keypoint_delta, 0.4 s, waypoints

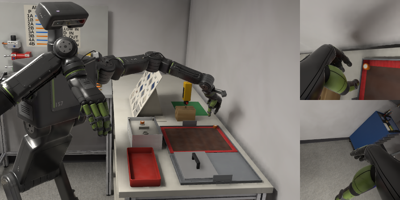R -142 390 898, 0 100 0, 74 0 -67, 96, tips 15 -12 123, 21 106 124, 4 106 125, -13 107 122, -28 104 102. L 370 656 1723, -11 99 10, -72 -1 -70, 21, tips 15 -22 124, 15 -72 125, 7 -43 74, -10 -40 66, -21 -39 60. Base. Camera 754, 2 33 94, 100 -5 0

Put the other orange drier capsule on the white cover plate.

R500500499t500500500 L525540511498501497505501503t501500500m500500500r500500500l500500500 B500500500
